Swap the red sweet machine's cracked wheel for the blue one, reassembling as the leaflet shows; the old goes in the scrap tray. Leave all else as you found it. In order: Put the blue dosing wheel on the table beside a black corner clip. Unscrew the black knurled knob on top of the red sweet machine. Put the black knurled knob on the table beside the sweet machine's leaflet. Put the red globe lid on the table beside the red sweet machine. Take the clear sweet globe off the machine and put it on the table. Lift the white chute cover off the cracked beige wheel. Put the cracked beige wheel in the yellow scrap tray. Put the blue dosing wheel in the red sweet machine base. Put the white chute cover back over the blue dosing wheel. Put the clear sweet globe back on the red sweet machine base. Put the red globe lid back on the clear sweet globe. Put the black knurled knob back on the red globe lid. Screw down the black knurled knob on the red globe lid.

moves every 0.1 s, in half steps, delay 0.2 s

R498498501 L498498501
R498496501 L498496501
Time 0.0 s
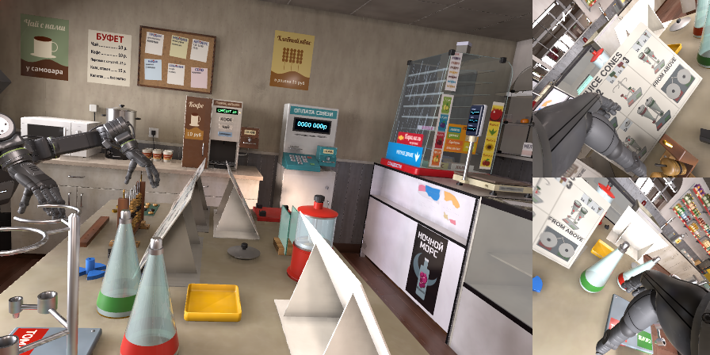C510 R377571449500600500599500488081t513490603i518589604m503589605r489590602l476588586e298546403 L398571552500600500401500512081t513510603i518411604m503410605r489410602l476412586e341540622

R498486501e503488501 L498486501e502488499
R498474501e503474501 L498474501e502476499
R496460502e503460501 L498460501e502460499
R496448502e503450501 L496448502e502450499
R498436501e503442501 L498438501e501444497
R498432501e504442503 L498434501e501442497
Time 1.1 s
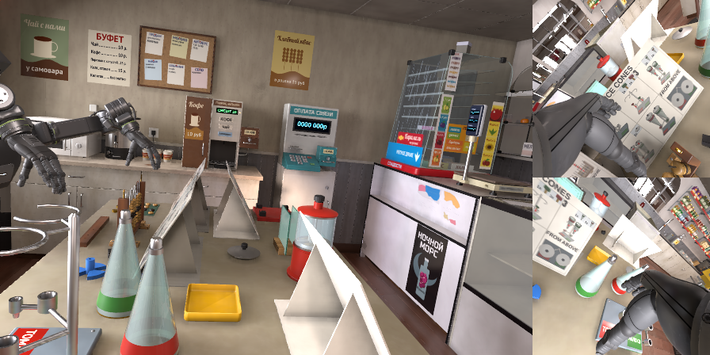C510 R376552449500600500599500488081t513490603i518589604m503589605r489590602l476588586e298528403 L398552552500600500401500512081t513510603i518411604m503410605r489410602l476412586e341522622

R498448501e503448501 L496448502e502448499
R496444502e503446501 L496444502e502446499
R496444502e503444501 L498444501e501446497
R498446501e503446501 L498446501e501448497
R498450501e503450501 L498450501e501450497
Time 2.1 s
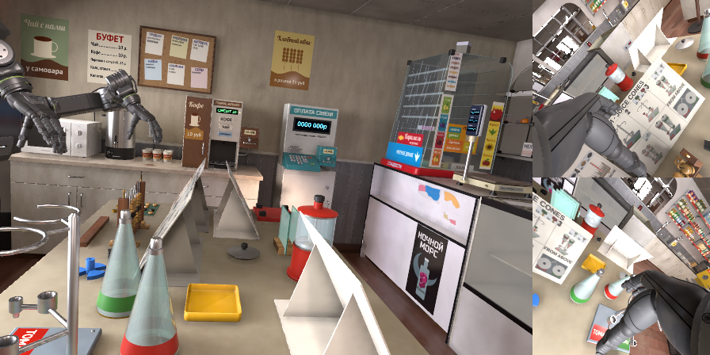C510 R377530449500600500599500488081t513490603i518589604m503589605r489590602l476588586e298505403 L398530552500600500401500512081t513510603i518411604m503410605r489410602l476412586e341499622

hold
R498494501
hold
hold
hold
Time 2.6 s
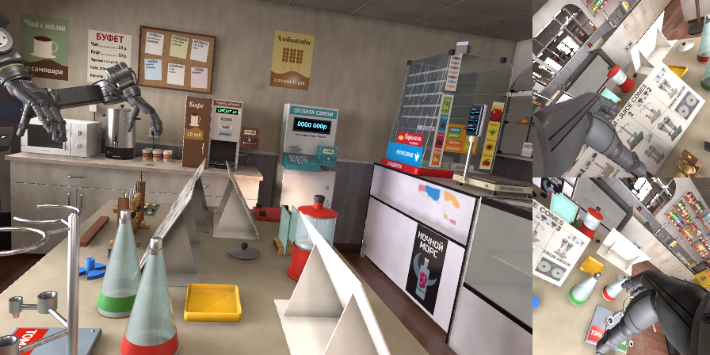C510 R377526449500600500599500488081t513490603i518589604m503589605r489590602l476588586e298501403 L398526552500600500401500512081t513510603i518411604m503410605r489410602l476412586e341495623

hold
R497500508504502500500
R498506519514504502500
R498512534527508505500
R497518550539514508500e511504504
R495520569552522513500e511502504
R493522583567528520500e510506502
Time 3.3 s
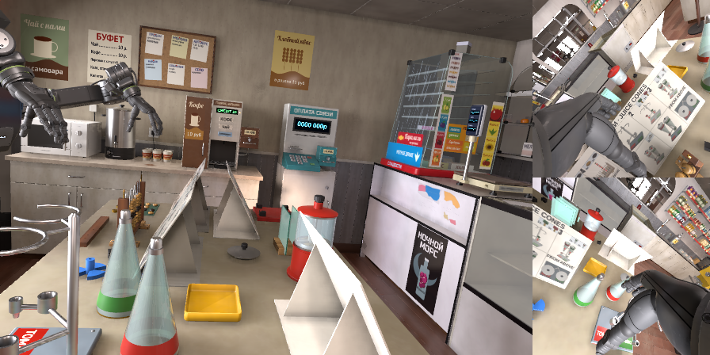C510 R376527453498599511599504485081t513490603i518589604m503589605r489590602l476588586e299502403 L398526552500600500401500512081t513510603i518411604m503410605r489410602l476412586e341495623

R490520595579536527500e512510503
R489516603590546537500e512510503
R488510607601556550500e516512506
R491502608608564564500e519514507
R496492604613574580500e518518505
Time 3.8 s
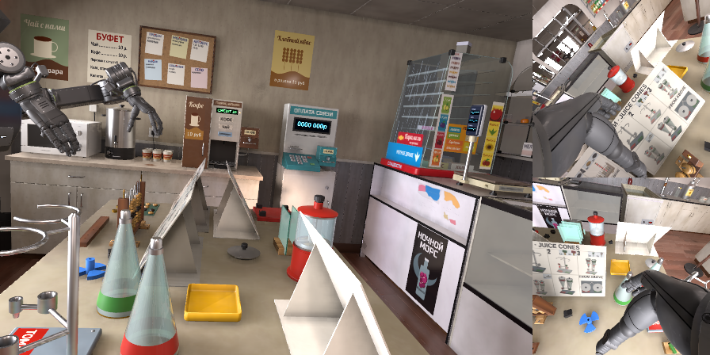C510 R375531477490572569586541469081t513490603i518589604m503590605r489590602l476588586e301503404 L398526552500600500401500512081t513510603i518411604m503410605r489410602l476412586e341495623

R502486594615582594500e522516509
R513486580616586611500e521522508
R523490564617590626500e522520509
R535500546617592642500e522526509
R542514529616594653500e519526509
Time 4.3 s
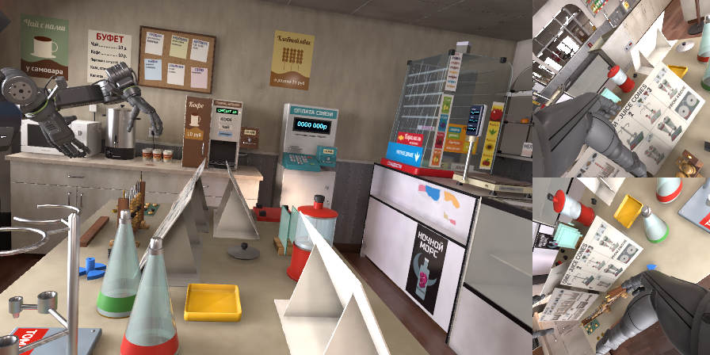C510 R376527497517502599526596494081t513490603i518589604m503590605r489590602l476588586e306507406 L398526552500600500401500512081t513510603i518411604m503410605r489410602l476412586e341495623

R546532514613592661500e520524510 L497498499
R545552501611590666500e521524512
R540572492610590669500e521528512
R533586487609590666500
R523598483606590660500
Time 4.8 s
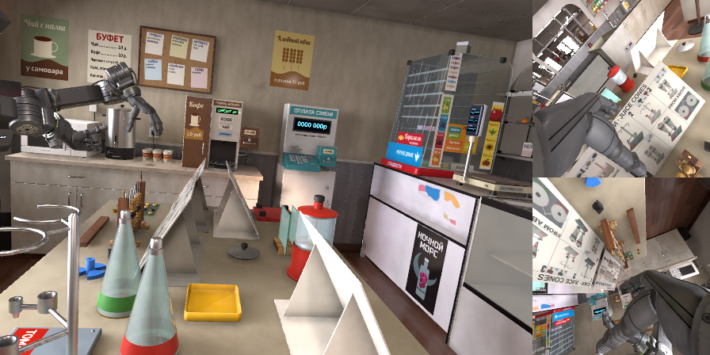C510 R389533500586499551454541579081t513490603i518589604m503590605r489590602l476588586e310512408 L398526552500600500401500512081t513510603i518411604m503410605r489410602l476412586e341495622

R513608481601588654500
R501612479597588645500e517524512
R492612479587590634500
R484606479579588622500
R477600480569586609500e511524510
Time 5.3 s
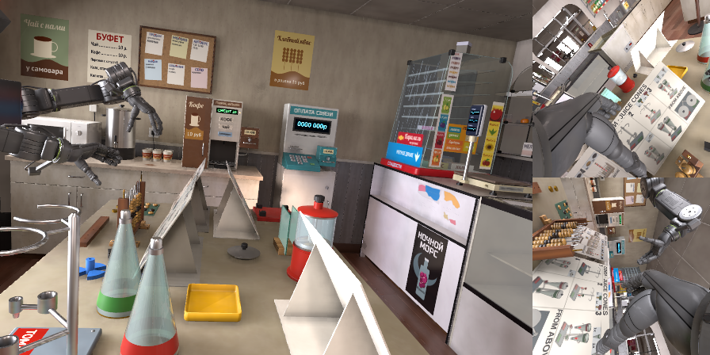C510 R392558495563574524529449581081t513490603i518589604m503590605r489590602l476588586e313518410 L398526552500600500401500512081t513510603i518411604m503410605r489410602l476412586e341495623

R473594480558580596500e511516508
R471584480547574582500e511512508
R472570482538566566500e507512506
R473558484530556554500e508510507
R476544487521544541500e508506507
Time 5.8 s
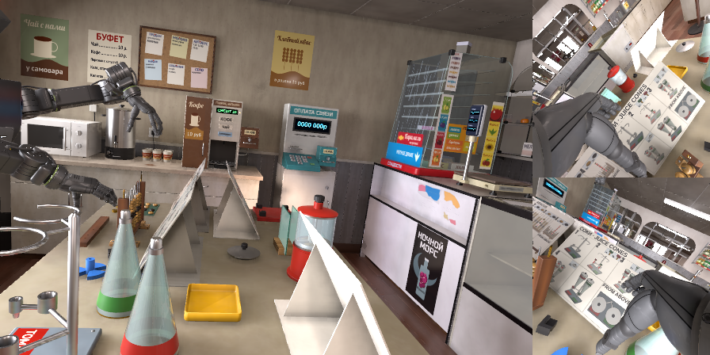C510 R386580491517590541595475517081t513490603i518589604m503590605r489590602l476588586e315522412 L398526552500600500401500512081t513510603i518411604m503410605r489410602l476412586e341495623

R482530491514530529500e504504503
R489516494506518517500e504502503
hold
hold
hold
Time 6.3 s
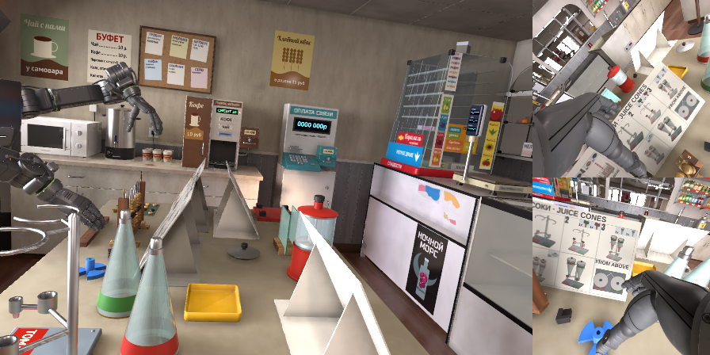C510 R382587489506587550599500488081t513490603i518589604m503590605r489590602l476588586e315523412 L398526552500600500401500512081t513510603i518411604m503410605r489410602l476412586e341495623

hold
hold
R496498502
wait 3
R495514494
R491530486
R492552482
R493566481
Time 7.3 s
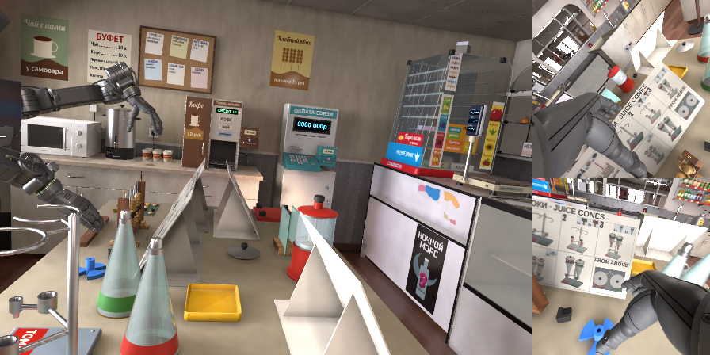C510 R381590489506587549599500488081t513490603i518589604m503590605r489590602l476588586e315524412 L398526552500600500401500512081t513510603i518411604m503410605r489410602l476412586e341495623

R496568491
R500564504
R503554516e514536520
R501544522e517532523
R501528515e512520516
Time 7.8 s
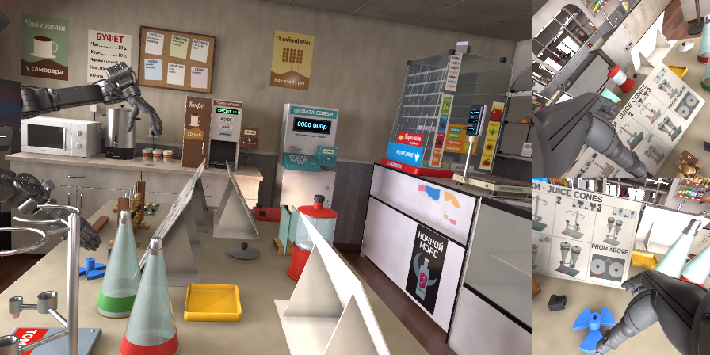C510 R381602487506587550599500488081t513490603i518589604m503590605r489590602l476588586e315533414 L398526552500600500401500512081t513510603i518411604m503410605r489410602l476412586e341495623

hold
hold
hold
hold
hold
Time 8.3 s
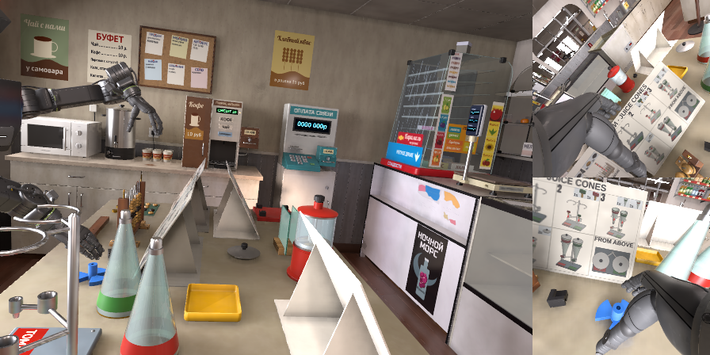C510 R382607489506587550599500488081t513490603i518589604m503590605r489590602l476588586e316536416 L398526552500600500401500512081t513510603i518411604m503410605r489410602l476412586e341495623

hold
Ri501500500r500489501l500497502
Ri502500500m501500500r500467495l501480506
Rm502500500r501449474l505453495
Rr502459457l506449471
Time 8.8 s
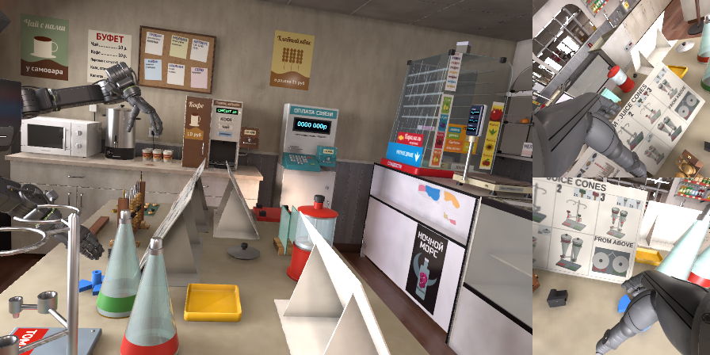C510 R382607489506587549599500488081t513490603i518589604m503590605r490583603l476586587e316536416 L398526552500600500401500512081t513510603i518411604m503410605r489410602l476412586e341495623

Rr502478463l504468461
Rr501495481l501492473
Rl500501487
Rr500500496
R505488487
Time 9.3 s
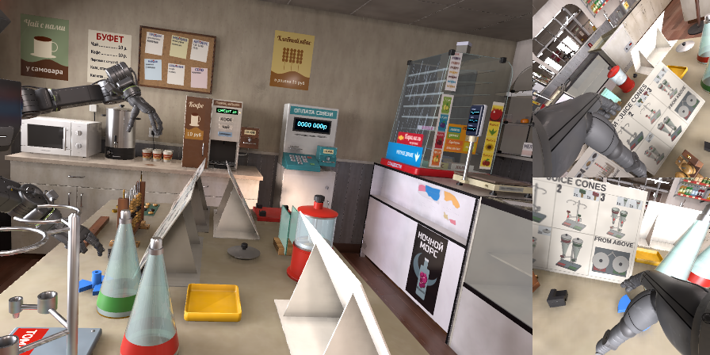C510 R382607489506587549599500488081t513489603i520589604m505590605r492533559l482532554e316536416 L398526552500600500401500512081t513510603i518411604m503410605r489410602l476412586e341495623

R514474469r500500498
R525460449r500500499
R531452435
R535456428
R537470428e499448489
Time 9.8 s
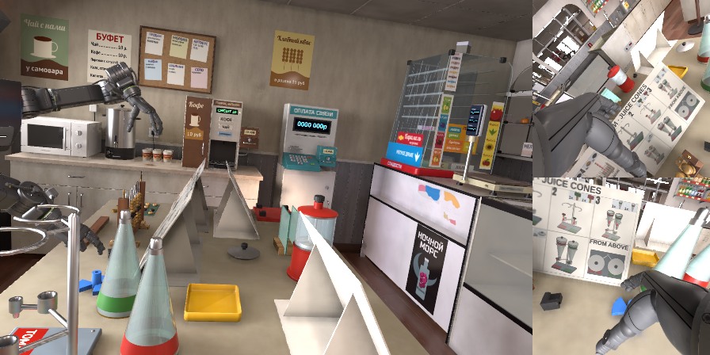C510 R385603483506587549599500488081t513489603i520589604m505590605r492533556l482533550e315530413 L398526552500600500401500512081t513510603i518411604m503410605r489410602l476412586e341495623

R537492434e509460500
R537508443e518474509
R530522461e520494515
R520532482e516512515
R510536502e514526516
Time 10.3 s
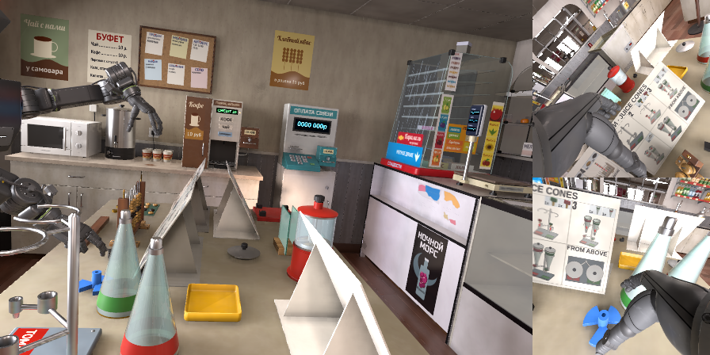C510 R394600468506587550599500488081t513489603i520589604m505590605r492533556l482533550e316522413 L398526552500600500401500512081t513510603i518411604m503410605r489410602l476412586e341495623

R504536514
R501528515
hold
hold
hold
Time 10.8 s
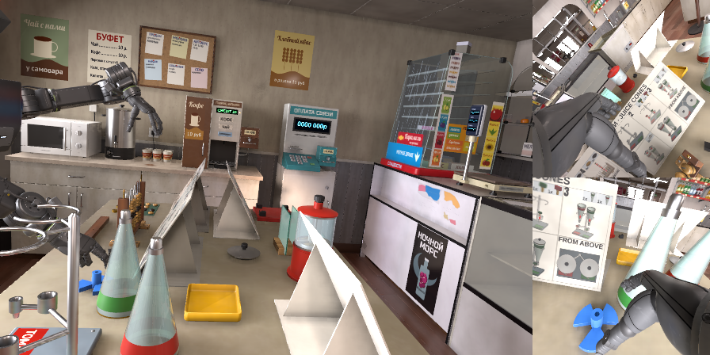C510 R395607469506587550599500488081t513489603i520589604m505590605r492533556l482533550e318528415 L398526552500600500401500512081t513510603i518411604m503410605r489410602l476412586e341495623

R500518513501500497500t500501500i500497501m500499500
R501540526t500506501i500491501m500493500
R503556534t500511501i500486501m500488500
R504558536t500515501i500488500m500488500
R501548530t500513500i500490500m500488500
